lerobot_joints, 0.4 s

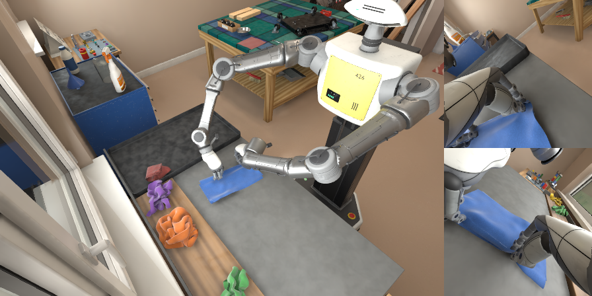R joints 68 54 -119 70 -4 37 60, 616 -267 18, 0 4 -100, 8 100 4, 0, tips 17 38 134, 24 53 135, 6 54 135, -11 51 131. L joints 69 3 -93 62 -87 30 151, 452 -260 21, 0 -2 -100, 3 100 -2, 0, tips 17 -39 136, 26 -54 136, 7 -56 136, -12 -52 131. Torso joints 793. Base. Camera 1027 448 1061, -37 -59 -72, -81 59 -7
{"right_j1.pos": 68.2, "right_j2.pos": 53.8, "right_j3.pos": -118.9, "right_j4.pos": 69.7, "right_j5.pos": -3.8, "right_j6.pos": 37.2, "right_j7.pos": 60.0, "right_grip.pos": 0, "right_thumb_x.pos": 16.5, "right_thumb_y.pos": 38.3, "right_thumb_z.pos": 134.2, "right_index_x.pos": 24.4, "right_index_y.pos": 53.1, "right_index_z.pos": 135.3, "right_middle_x.pos": 6.0, "right_middle_y.pos": 54.2, "right_middle_z.pos": 134.8, "right_ring_x.pos": -11.1, "right_ring_y.pos": 51.2, "right_ring_z.pos": 131.1, "left_j1.pos": 68.7, "left_j2.pos": 3.4, "left_j3.pos": -93.1, "left_j4.pos": 62.2, "left_j5.pos": -86.7, "left_j6.pos": 29.6, "left_j7.pos": 151.3, "left_grip.pos": 0, "left_thumb_x.pos": 16.5, "left_thumb_y.pos": -39.3, "left_thumb_z.pos": 136.0, "left_index_x.pos": 25.8, "left_index_y.pos": -54.0, "left_index_z.pos": 135.6, "left_middle_x.pos": 6.8, "left_middle_y.pos": -56.4, "left_middle_z.pos": 135.9, "left_ring_x.pos": -11.6, "left_ring_y.pos": -51.9, "left_ring_z.pos": 131.2, "t1.pos": 792.7, "forward.pos": 0.0, "left.pos": 0.0, "turn_left.pos": 0.0}

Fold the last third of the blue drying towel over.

{"right_j1.pos": 68.1, "right_j2.pos": 53.6, "right_j3.pos": -118.9, "right_j4.pos": 69.5, "right_j5.pos": -3.7, "right_j6.pos": 37.3, "right_j7.pos": 59.9, "right_grip.pos": 0, "right_thumb_x.pos": 17.1, "right_thumb_y.pos": 48.7, "right_thumb_z.pos": 131.3, "right_index_x.pos": 23.0, "right_index_y.pos": 47.2, "right_index_z.pos": 133.0, "right_middle_x.pos": 5.8, "right_middle_y.pos": 51.8, "right_middle_z.pos": 133.6, "right_ring_x.pos": -11.1, "right_ring_y.pos": 50.9, "right_ring_z.pos": 130.9, "left_j1.pos": 68.6, "left_j2.pos": 3.4, "left_j3.pos": -93.3, "left_j4.pos": 62.2, "left_j5.pos": -86.9, "left_j6.pos": 29.5, "left_j7.pos": 151.5, "left_grip.pos": 0, "left_thumb_x.pos": 18.3, "left_thumb_y.pos": -55.9, "left_thumb_z.pos": 131.2, "left_index_x.pos": 22.7, "left_index_y.pos": -45.0, "left_index_z.pos": 132.6, "left_middle_x.pos": 6.2, "left_middle_y.pos": -53.2, "left_middle_z.pos": 133.9, "left_ring_x.pos": -11.5, "left_ring_y.pos": -51.3, "left_ring_z.pos": 130.9, "t1.pos": 792.4, "forward.pos": 0.0, "left.pos": 0.0, "turn_left.pos": 0.0}
